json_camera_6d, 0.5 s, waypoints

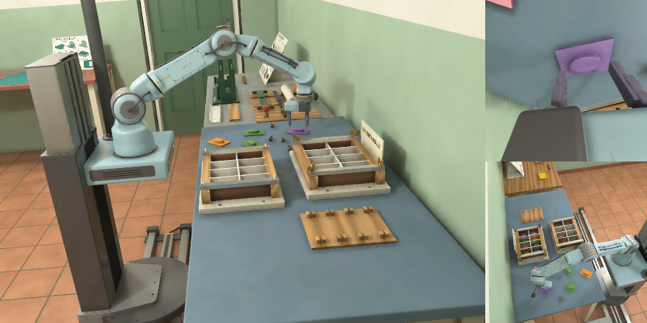R 247 -151 1758, 7 92 39, -94 -7 34, 58. Base. Camera 603, -7 -92 -39
{"arm": {"position": [0.247, -0.151, 1.758], "rotation": [-0.338, 0.390, -0.857, -0.938, -0.068, 0.339], "gripper": 0.058}, "base": [0.000, 0.000, 0.000]}

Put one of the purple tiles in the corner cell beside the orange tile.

{"arm": {"position": [0.244, -0.132, 1.768], "rotation": [-0.337, 0.390, -0.857, -0.939, -0.068, 0.338], "gripper": 0.058}, "base": [0.000, 0.000, 0.000]}
